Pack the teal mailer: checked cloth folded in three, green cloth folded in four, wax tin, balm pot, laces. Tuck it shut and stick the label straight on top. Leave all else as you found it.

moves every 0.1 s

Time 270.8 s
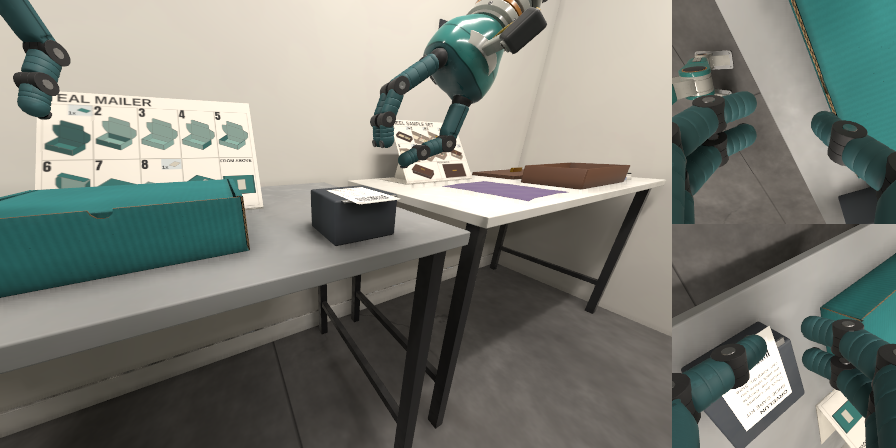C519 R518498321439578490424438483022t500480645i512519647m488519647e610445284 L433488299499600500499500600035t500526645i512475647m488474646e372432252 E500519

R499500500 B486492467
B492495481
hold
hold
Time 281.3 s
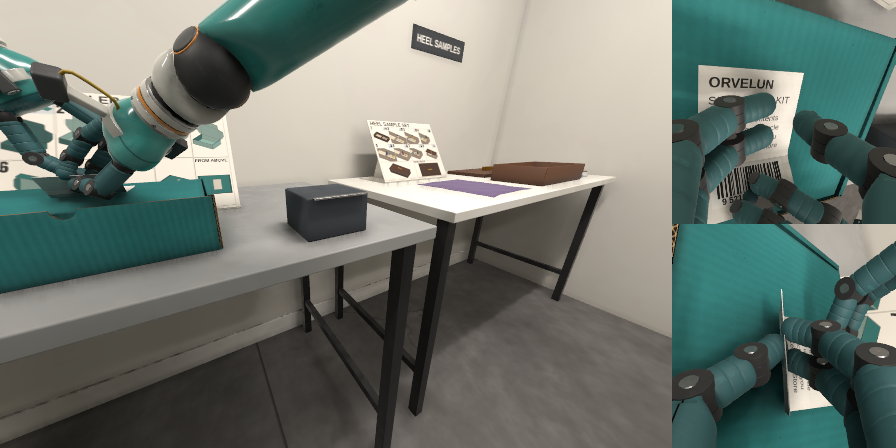C519 R417509321413549506464429560000t500494645i512506646m488506647e535452300 L409506338535588531566453558012t500515645i512487646m488486647e367444248 E500519

R500498500500500499500
hold
R500500500
L501501500
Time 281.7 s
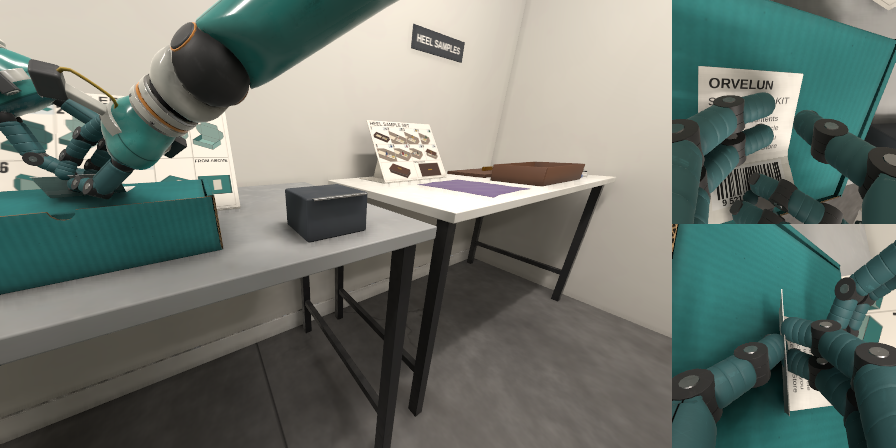C519 R417509321414550506463429560000t500494645i512506646m488505647e534451299 L409506338535588531566453558012t500515646i512486646m488486647e367444248 E500519

L504509498
L506517495
L505516497
L503510500
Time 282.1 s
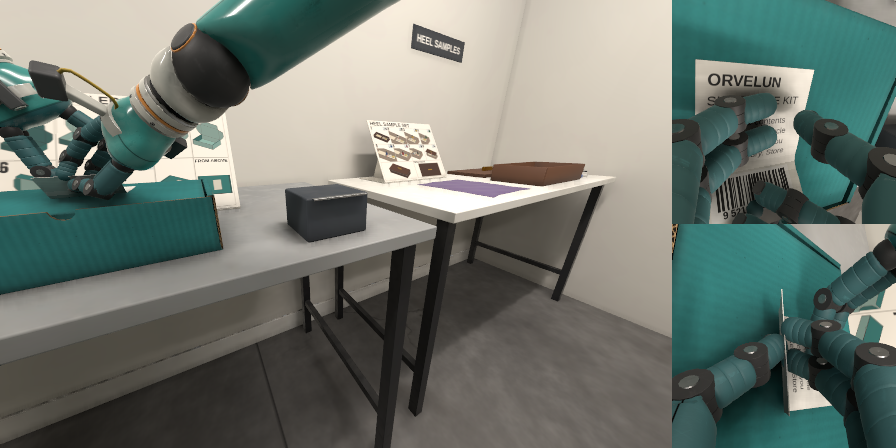C519 R417509321414550506463429560000t500494645i512506646m488505647e534451299 L410510337535588532566453558009t500515646i512488646m488489646e367445248 E500519

L503509501m500497501
Li500496502m500495502
Lm500493503
L502508501i500494503m500492503
Li500493504m500491504
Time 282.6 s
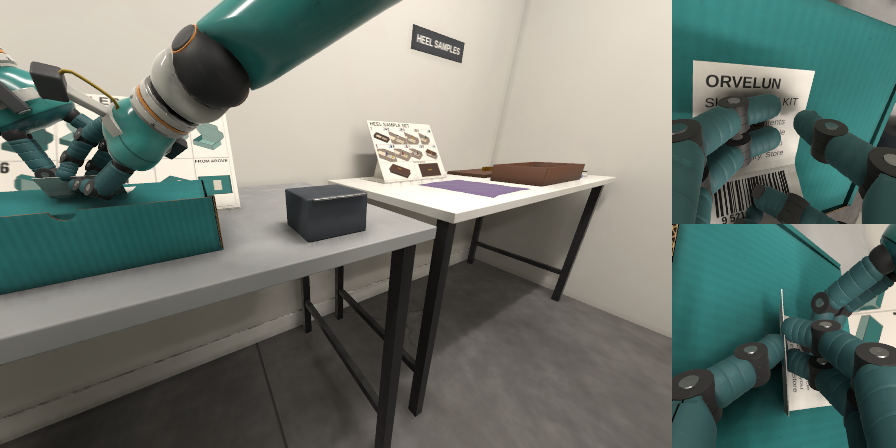C519 R417509321413550506464429560000t500494645i512506646m488505647e534451300 L411511338535588532566453558008t500515646i512490645m488491645e367445249 E500519

Li500492504m500490504
Li500491504m500489504
Lm500489504
Rt500510495i500492496m500490495 Li500490504m500488505
R499498501t500504499i500497499m500497499 Li500489504m500487505
R499497502t500499500i500501500m500501500 L502510501i500489504m500487505
R501499499t500498500i500502500m500502500 Li500489504m500486505
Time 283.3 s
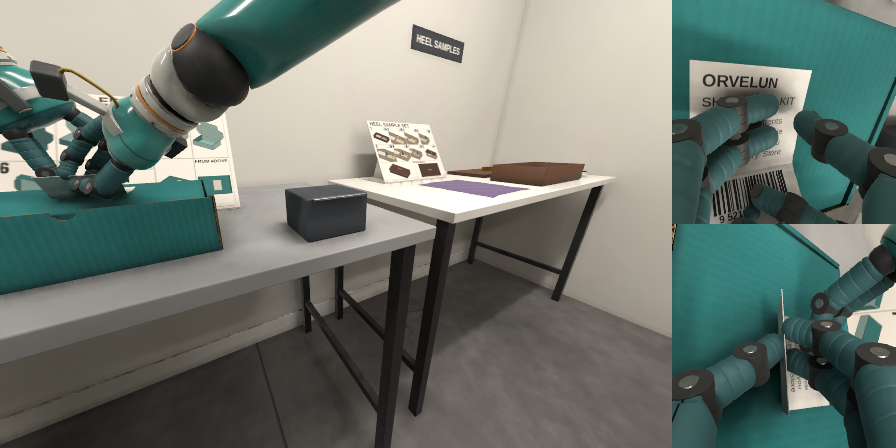C519 R417509321414550506464429560000t500493645i512507646m488506647e534451300 L411510338535588532566453558009t500515646i512489646m488489645e367445249 E500519

R504500494t500497500i500503500m500504500 Li500489504
R505500491t500496499i500505500m500505500 L501510500i500488504m500486505
R505499489t500495499i500506500m500507500 Lm500485505
R506499487t500495498 Li500488504
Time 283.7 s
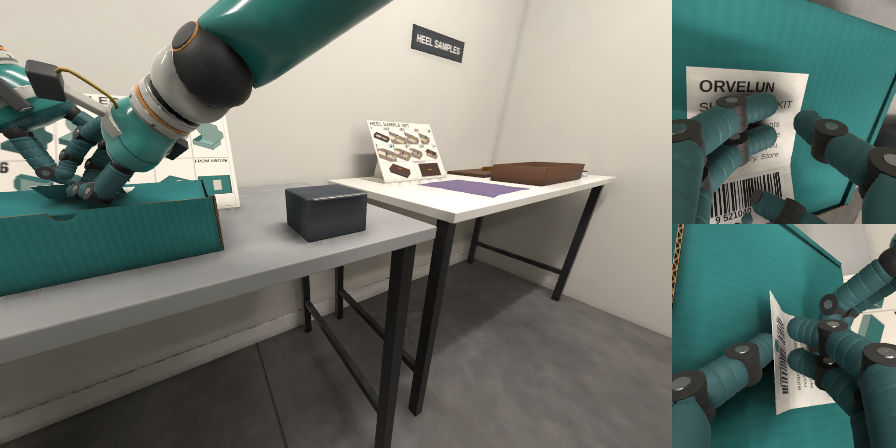C519 R418509319413550507464429560007t500487646i512511646m488510647e535449299 L411510338535588532566453558010t500515646i512488646m488488646e367445249 E500519

R506498486t500496499 Li500487504m500485504
R506498486t500497499 Lm500485504
R507498485499499500500 Li500486504m500484504
R505498488
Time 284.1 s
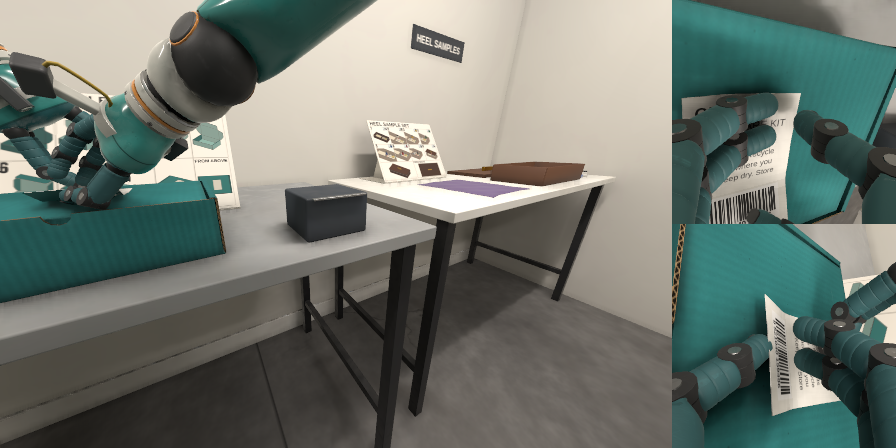C519 R420509315413549507464429560013t500484646i512514646m488514647e537445299 L412510337536588532566452558010t500515646i512488646m488488646e367445249 E500519

Li500485504m500484504
Lm500484504
Li500485504
R501499496 L498511500499500500500i500485504m500484504
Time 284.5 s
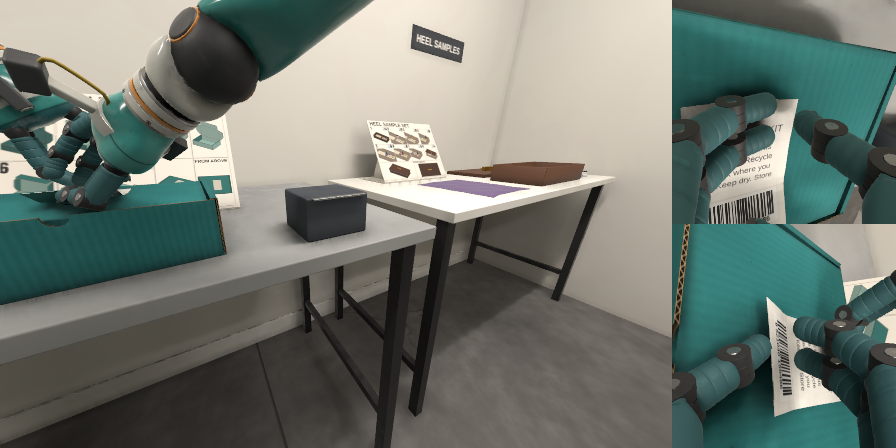C519 R421509314413549507464429560014t500483645i512514646m488514647e537444299 L412510338536588532566452558011t500515646i512487646m488487646e367445249 E500519

R502499494t500500499 Li500485504m500484504
R504499492t500501500 Lm500484504
R505499492499499499500 Li500484505
R503501495
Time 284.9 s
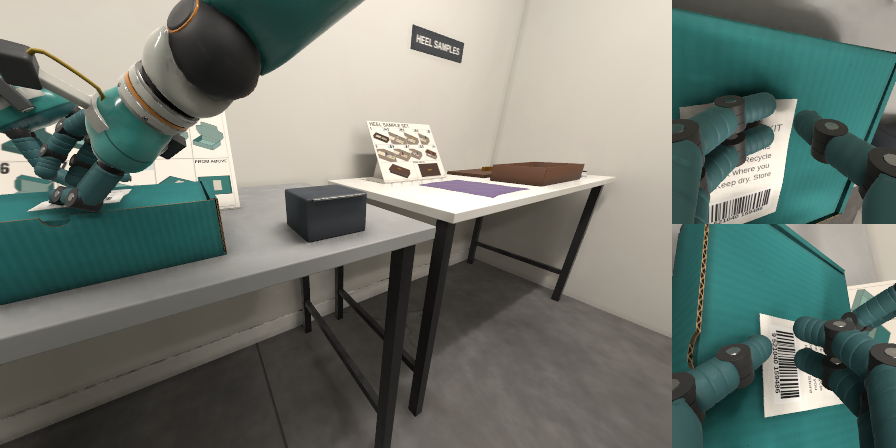C519 R423508311413550506463429560013t500484645i512514646m488514647e538442299 L412510338536588532566452558011t500515646i512487646m488486646e367445249 E500519

R501502497 L498512500
L498513500i500484504m500484504
hold
hold
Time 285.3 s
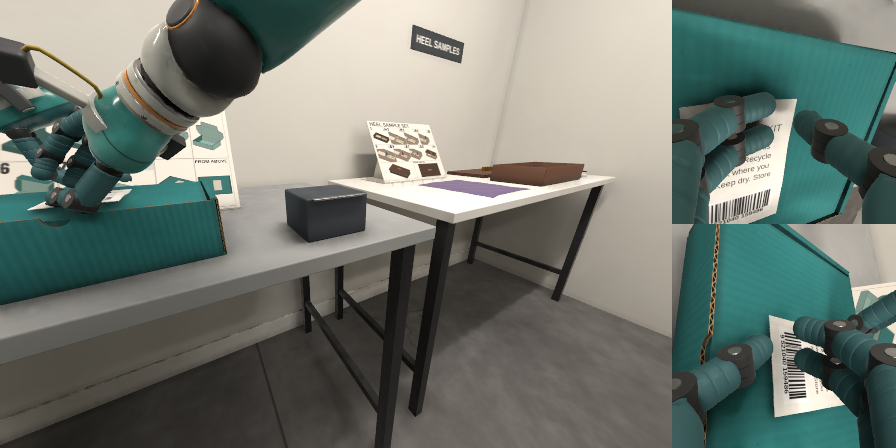C519 R423509310414550505463430561013t500484645i512514646m488514647e538442299 L412510338536588532566452558012t500515646i512487646m488486646e367445249 E500519

R499501502 Lm500484505
hold
R498501503 Li500483505
hold
R498502502
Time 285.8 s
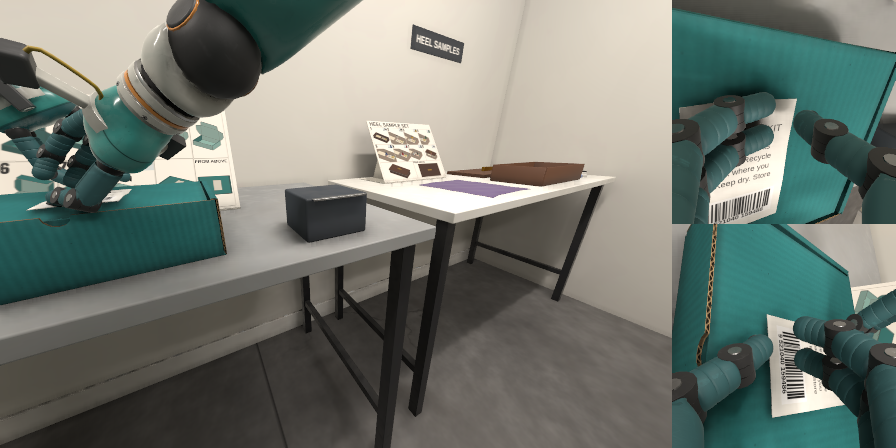C519 R423509310414550505463430560013t500484645i512514646m488514647e538442299 L412510338536588532566452558012t500515646i512487646m488486647e367445249 E500519

hold
R499501502
Rt500498500i500502500m500502499
R509491504t500490500i500511500m500511499
R521478506t500482500i500519500m500519500 Li500483504
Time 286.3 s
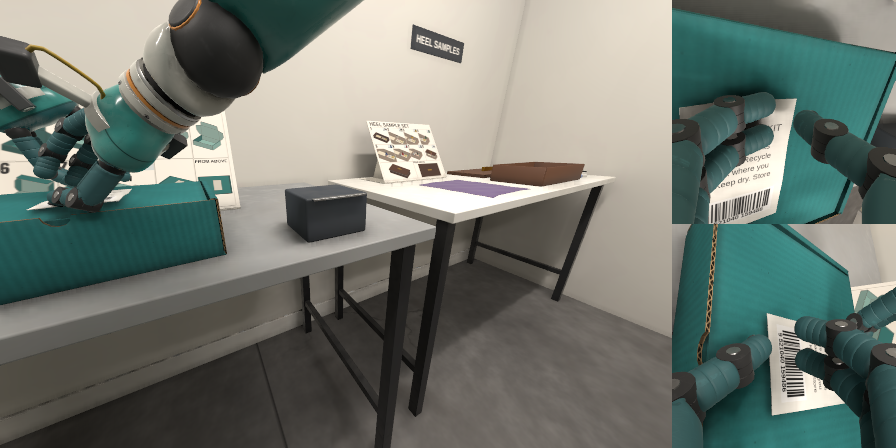C519 R423508310414550505463430561014t500483645i512515646m488515646e540441299 L412510338536588532566452558012t500515646i512486647m488486647e367445249 E500519

R531475509502500502500 L500513495
R536480511504500503500t500490500 L504513490
R538484512506500503500 L508513485
R539485512506500504500 L510513481i500482504m500483504
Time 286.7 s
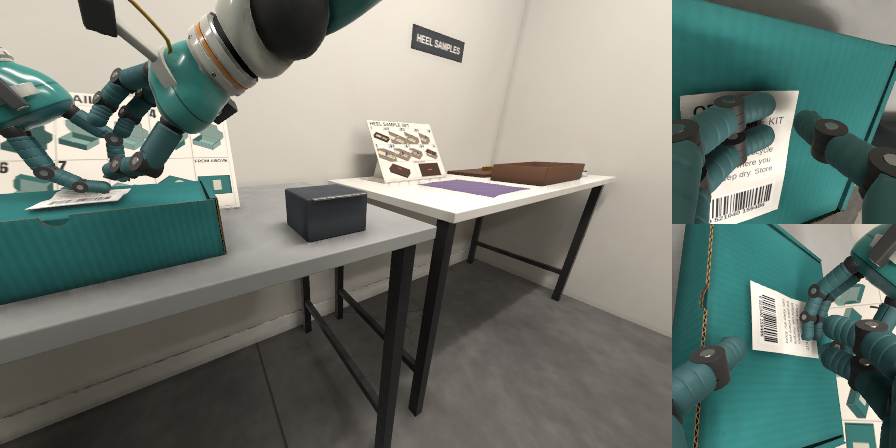C519 R438498314412547508465426558048t500467645i512532646m488532647e557435299 L413510336535588533566452558011t500515646i512487646m488487647e367445247 E500519

R540486512506499504500 L511513481
R539487512506499504500 L511513482
R527491509504500503500 L511513481m500482505
R511496504 L511513480
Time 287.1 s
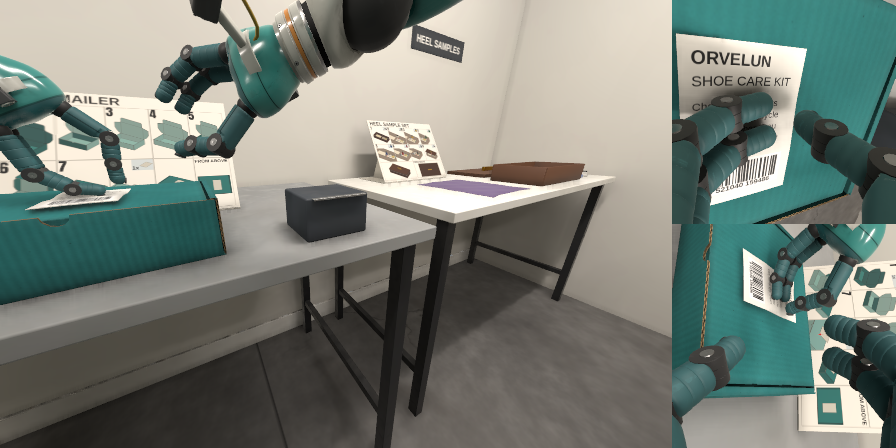C519 R455492320409540512470419550050t500466645i512533646m488533647e575438298 L417510330535588533566452557012t500515646i512485647m488488646e365444243 E500519

L510513480m500481505
L510513481
L510512482i500484505m500482504
L510512482t500502500i500483504m500481504
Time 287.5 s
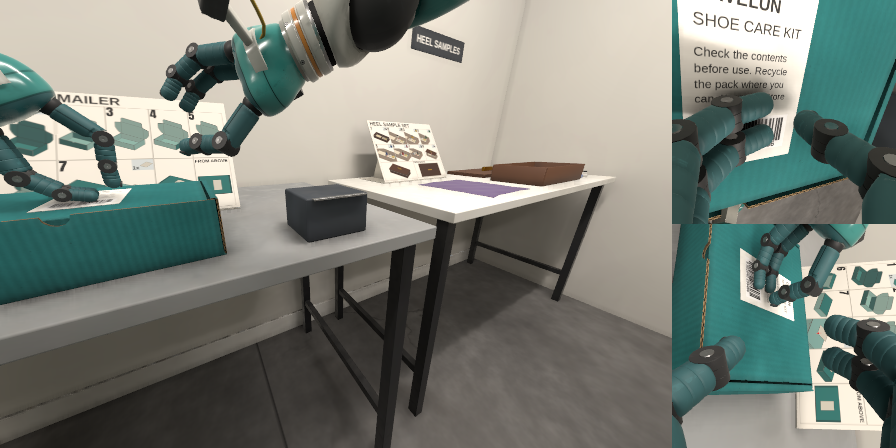C519 R456491320409540512470418550050t500466645i512533646m488533647e576438298 L421510323535588533566452557012t500515646i512485647m488486647e365444239 E500519

L508503486t500510500i500473503m500471502
L504490491t500518500i500463501m500463500
L495478496497501501500t500517500i500462498m500461497
L486472497496502503500i500472496m500471496
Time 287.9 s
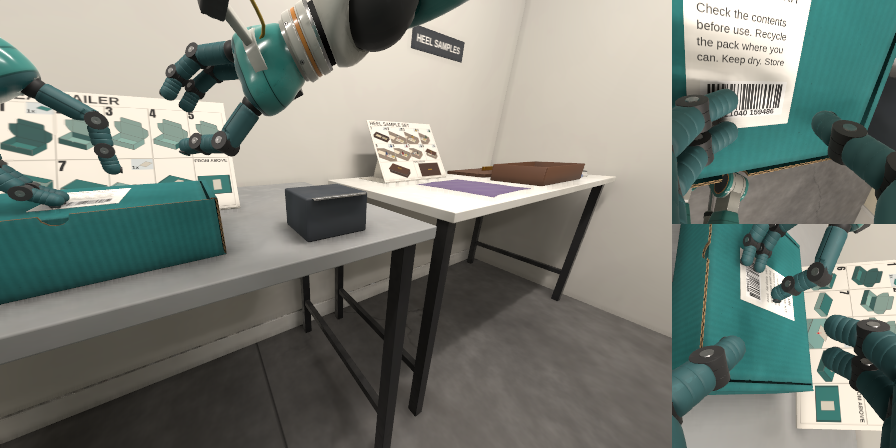C519 R456491320409540512470419550050t500466645i512533646m488533647e576438298 L422505319534589530567454558057t500530646i512456649m488455648e365443237 E500519

L476470495495503506500i500501498m500502499
L467472493493503509500i500516500m500517501
L461474492491504511500i500519501m500521501
L459475492490505512500i500513500m500514500
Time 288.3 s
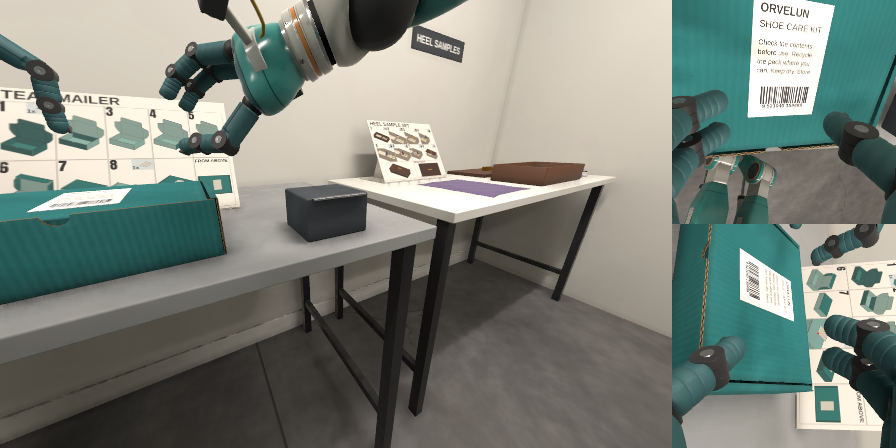C519 R456491320409540512470419550050t500466645i512533646m488533647e576438298 L408493316524595520574468559057t500534646i512460647m488460647e365442235 E500519

L459475492490504512500i500507500
L459475491491504512500
L459475491491505512500
L460475492490505512500
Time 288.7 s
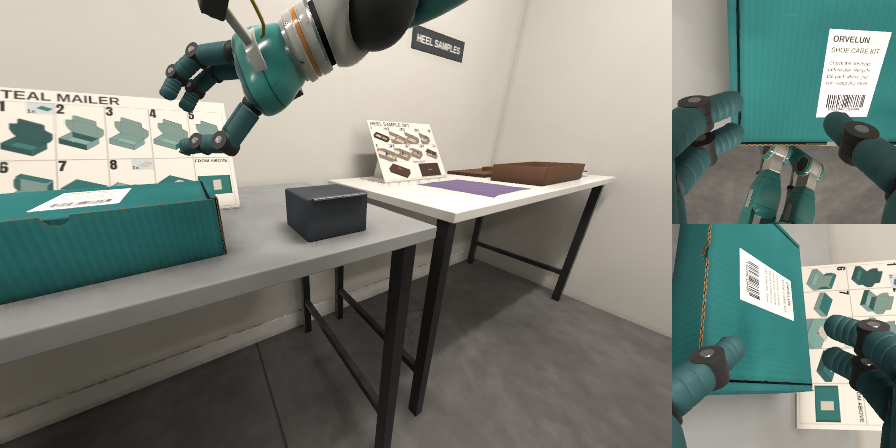C519 R456491320409540512470419550050t500466645i512533646m488533647e576438298 L392483312511599507581487557051t500534646i512467647m488466647e365441238 E500519

L472483495493503509500
L489493498
L498499500499500502500
hold
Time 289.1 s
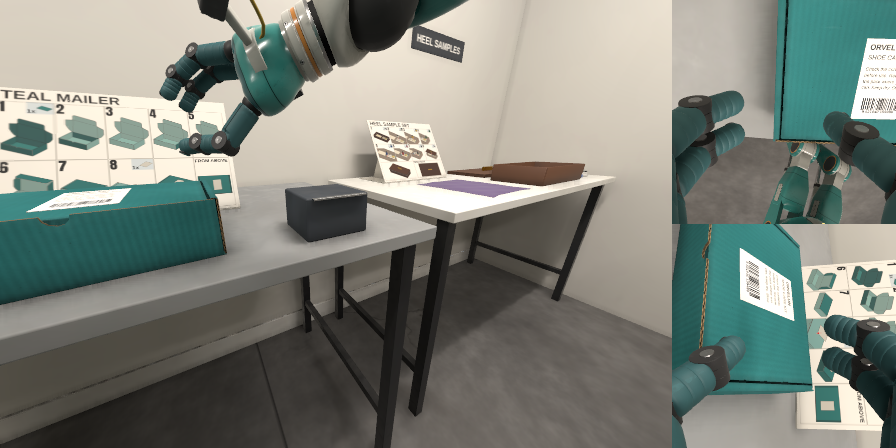C519 R456491320409540512470419550050t500466645i512533646m488533647e576438298 L383477310501600499584500555051t500534646i512467647m488467647e366440240 E500519

L500501500
hold
hold
R500500498
hold
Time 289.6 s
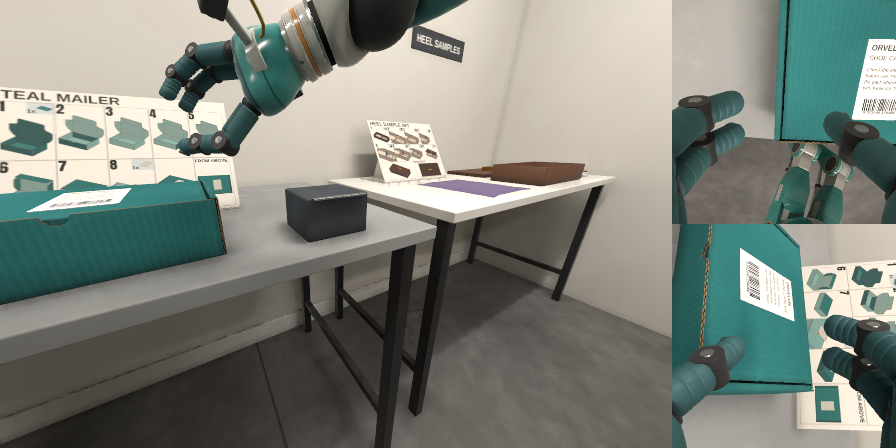C519 R456491319409540512470419550050t500466645i512533646m488533647e576438298 L383477310501600499584500555051t500534646i512467647m488467647e366440240 E500519

hold
hold
hold
hold
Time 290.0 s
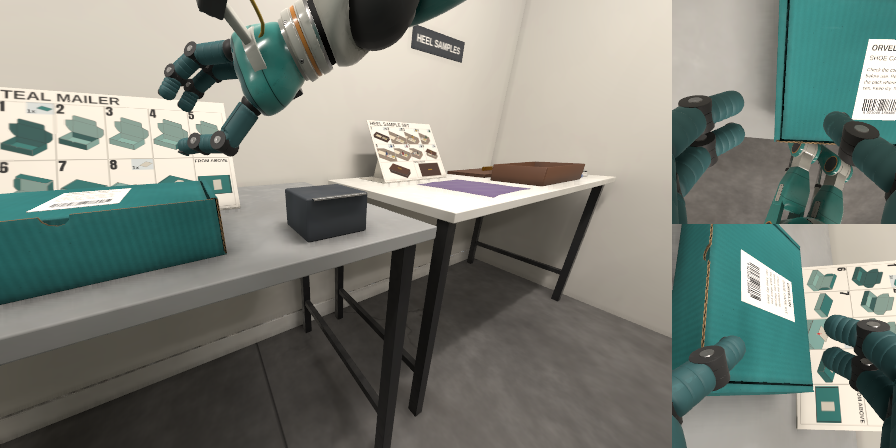C519 R456491319409540512470419550050t500466645i512533646m488533647e576437298 L383477310501600499584500555051t500534646i512467647m488467647e366440240 E500519

hold
hold
hold
hold
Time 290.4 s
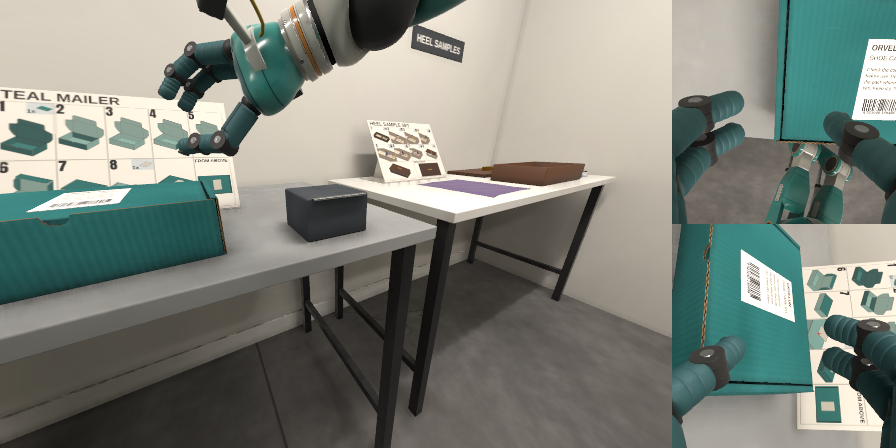C519 R456491319409540512470419550050t500466645i512533646m488533647e576437298 L383477310501600499584500555051t500534646i512467647m488467647e366440240 E500519

done
